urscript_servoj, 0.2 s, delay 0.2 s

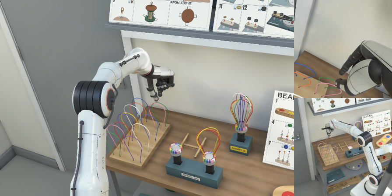R joints 4 31 80 -31 41 23, 803 -82 185, 1 1 -100, 91 -42 1, 2, tips 21 49 177, 22 84 179, 9 62 105, -14 57 93, -31 55 84. Torso joints 556. Base. Camera -477 -362 1098, 79 21 -57, 15 -98 -14
servoj([0.0777, 0.5339, 1.4041, -0.5448, 0.7087, 0.4069])
rq_move(251)
set_thumb([0.021, 0.049, 0.177])
set_index([0.022, 0.084, 0.179])
set_middle([0.009, 0.062, 0.105])
set_ring([-0.014, 0.057, 0.093])
set_little([-0.031, 0.055, 0.084])
set_torso([0.556])
set_base([0.000, 0.000, 0.0000])

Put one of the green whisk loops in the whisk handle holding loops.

servoj([0.0799, 0.5470, 1.3990, -0.5443, 0.6995, 0.4113])
set_little([-0.030, 0.056, 0.084])
